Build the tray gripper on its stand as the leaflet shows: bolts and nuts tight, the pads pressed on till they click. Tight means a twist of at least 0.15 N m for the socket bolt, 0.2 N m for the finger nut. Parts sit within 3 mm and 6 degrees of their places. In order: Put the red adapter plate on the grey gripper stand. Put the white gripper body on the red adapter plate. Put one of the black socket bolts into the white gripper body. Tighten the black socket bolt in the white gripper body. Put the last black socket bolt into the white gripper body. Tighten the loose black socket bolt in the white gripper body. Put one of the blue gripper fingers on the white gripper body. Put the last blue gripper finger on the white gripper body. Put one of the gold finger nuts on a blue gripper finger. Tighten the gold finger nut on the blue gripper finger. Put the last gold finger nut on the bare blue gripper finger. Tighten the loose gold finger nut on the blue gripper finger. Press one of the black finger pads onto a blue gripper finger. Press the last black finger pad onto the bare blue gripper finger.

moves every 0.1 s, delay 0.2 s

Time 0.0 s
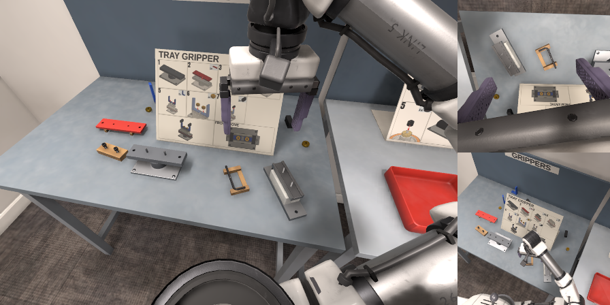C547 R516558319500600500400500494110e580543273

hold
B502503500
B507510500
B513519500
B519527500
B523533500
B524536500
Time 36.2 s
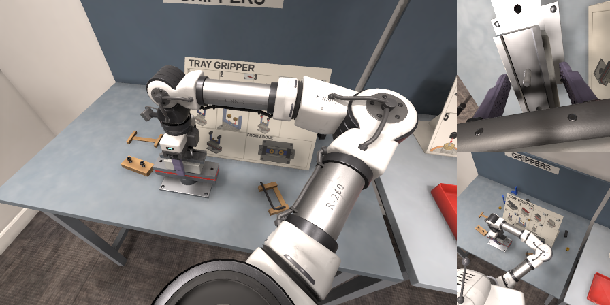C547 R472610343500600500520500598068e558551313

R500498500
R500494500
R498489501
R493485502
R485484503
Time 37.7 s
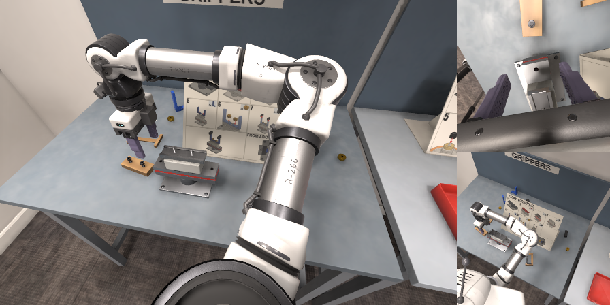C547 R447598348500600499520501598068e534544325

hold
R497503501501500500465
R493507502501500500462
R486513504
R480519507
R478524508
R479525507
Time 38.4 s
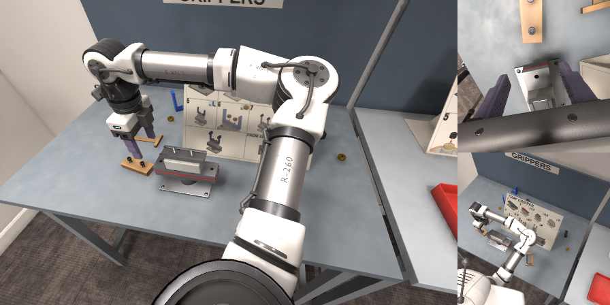C547 R441603350500600500520500598048e529546328

R483523506
R489521504
R495519502
R499517500
R500512500
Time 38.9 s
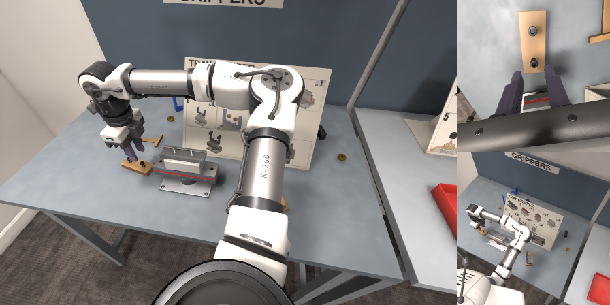C547 R434614352500600500520500598030e522552332

R499507500
R500504500
hold
R500500500
hold
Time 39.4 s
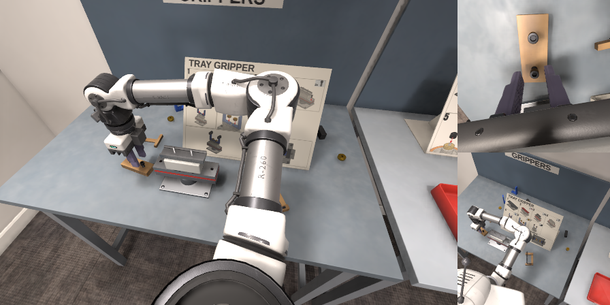C547 R434619352500600500520500598030e522554332

hold
R500501500
R500503500
R500505500
R500506500
R500507500
R500507500
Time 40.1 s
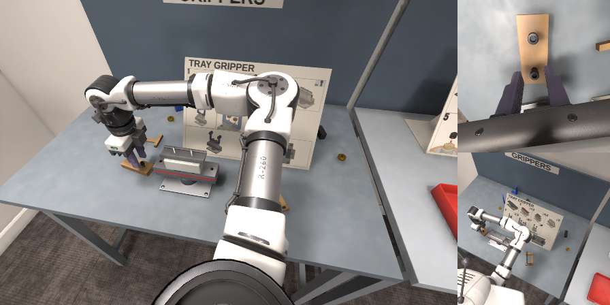C547 R434620353500600500520500598030e522555333

R500505500
R500503500
hold
hold
hold
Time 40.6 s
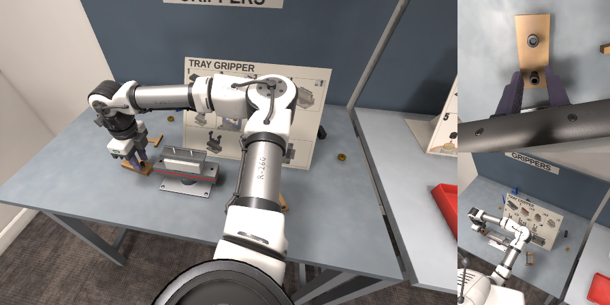C547 R434623353500600500520500598030e522556333

R500500500500500501470
hold
hold
hold
hold
hold
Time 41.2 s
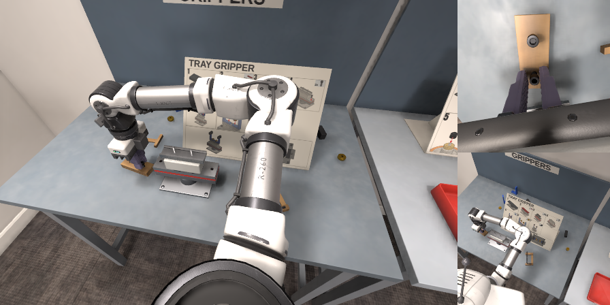C547 R434623353499600500520500598012e522556333

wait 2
R500498500
R500496500
R500492500
R500489500
R499484500
